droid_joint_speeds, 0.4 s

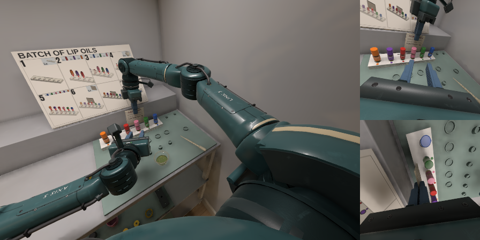R joints 97 17 -100 41 106 -88 116, 633 -179 123, 0 11 -99, -100 5 0, 2. L joints 68 11 -90 114 -2 -77 -100, 464 -122 127, 84 -45 -31, -47 -88 0, 32. Torso joints 335. Base. Head -37 38. Camera 98 -53 456, 63 -48 -61, -61 -79 0

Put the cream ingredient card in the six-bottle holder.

[-0.04, -0.11, 0.04, -0.01, -0.02, 0.04, 0.10, 1.00, 0.00, -0.01, 0.00, 0.00, 0.00, 0.00, 0.00, 0.71, 0.000, 0.000, 0.000, 0.000, 0.00, 0.00]
